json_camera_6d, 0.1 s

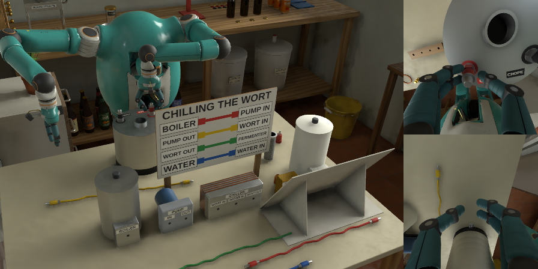R -546 19 1597, -2 84 55, -49 -49 72, 21, tips 0 -20 146, 12 19 147, -12 18 146. L -209 -110 1752, -2 84 55, -99 5 -12, 25, tips 0 22 145, 12 -20 147, -12 -21 146. Base. Camera 1877, 2 -84 -55
{"right": {"position": [-0.546, 0.019, 1.597], "rotation": [-0.874, 0.252, -0.416, -0.486, -0.489, 0.725], "gripper": 0.021, "thumb": [0.000, -0.020, 0.146], "index": [0.012, 0.019, 0.147], "middle": [-0.012, 0.018, 0.146]}, "left": {"position": [-0.209, -0.110, 1.752], "rotation": [0.126, 0.547, -0.827, -0.992, 0.049, -0.118], "gripper": 0.025, "thumb": [0.000, 0.022, 0.145], "index": [0.012, -0.020, 0.147], "middle": [-0.012, -0.021, 0.146]}, "base": [0.000, 0.000, 0.000]}

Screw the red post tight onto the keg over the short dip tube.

{"right": {"position": [-0.546, 0.019, 1.597], "rotation": [-0.874, 0.252, -0.416, -0.486, -0.489, 0.725], "gripper": 0.021, "thumb": [0.000, -0.020, 0.145], "index": [0.012, 0.019, 0.147], "middle": [-0.012, 0.018, 0.146]}, "left": {"position": [-0.209, -0.109, 1.751], "rotation": [0.555, 0.468, -0.688, -0.831, 0.288, -0.475], "gripper": 0.025, "thumb": [0.000, 0.022, 0.145], "index": [0.012, -0.020, 0.147], "middle": [-0.012, -0.021, 0.146]}, "base": [0.000, 0.000, 0.000]}
